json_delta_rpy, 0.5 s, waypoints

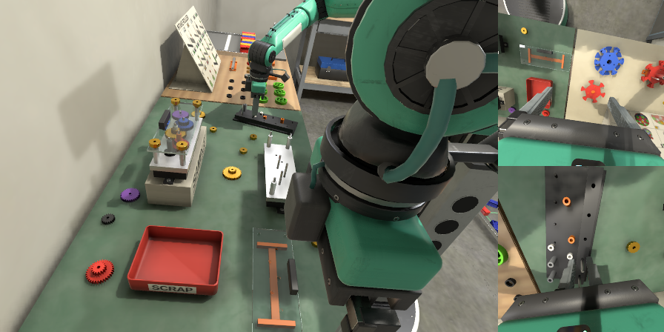R 466 -318 54, 0 0 -100, -1 100 0, 22. L 435 521 320, 0 0 -100, 0 100 0, 110. Base. Camera 519 657 552, -5 -79 -62, -99 -2 10

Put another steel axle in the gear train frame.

{"right": {"position": {"x": 0.2, "y": 0.5, "z": 0.5}, "grip": 0.00}, "left": {"position": {"x": 0.2, "y": 0.1, "z": -0.2}, "rotation": {"roll": 0.0, "pitch": -0.1, "yaw": 0.0}}}
